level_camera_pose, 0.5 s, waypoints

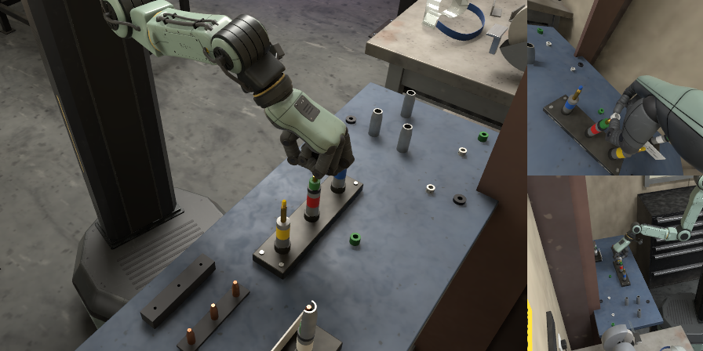R 91 623 641, 4 100 -5, 89 -5 -44, 3, tips 22 39 128, 25 69 131, 8 53 76, -14 51 67. Base. Camera 767, 0 70 71, 100 0 0
R523656410504600495589495456003t500500500i500500500m500500500r500500500 B500500500

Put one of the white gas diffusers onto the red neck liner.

R523659410504600495589495456000t501504499i501494496
